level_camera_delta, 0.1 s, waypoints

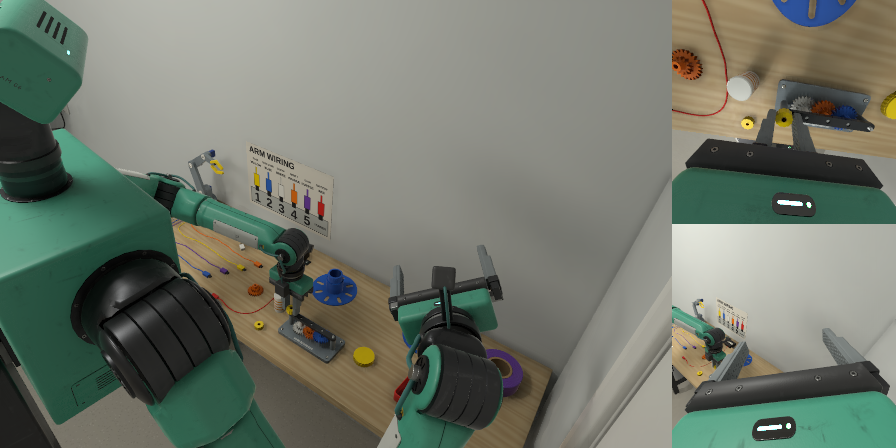R 169 416 486, 12 7 99, 90 -42 -8, 110. L -73 896 851, 0 100 0, 81 0 -59, 24. Base. Camera 970, 3 59 81, 100 -5 0

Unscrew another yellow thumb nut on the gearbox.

R499500500500500500500 L500501500500386500488 B501499500
